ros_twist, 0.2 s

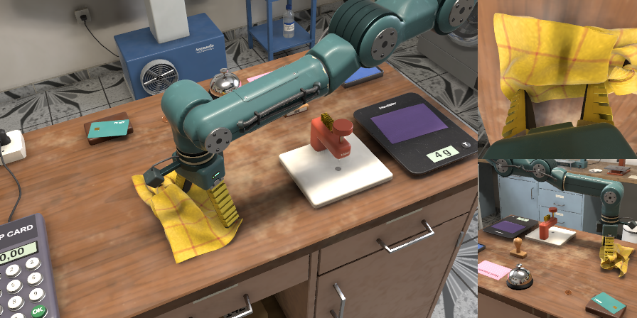R 582 20 3, 1 0 -100, 44 -90 0, 92. Base. Camera 712 597 673, -24 -69 -69, -92 39 -7

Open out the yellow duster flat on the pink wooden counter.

twist: {linear: {x: -0.004, y: 0.033, z: 0.000}, angular: {x: 0.01, y: 0.00, z: 0.64}}
gripper: {position: 0.092}
cmd_vel: {linear: {x: 0.000, y: 0.000}, angular: {z: 0.00}}
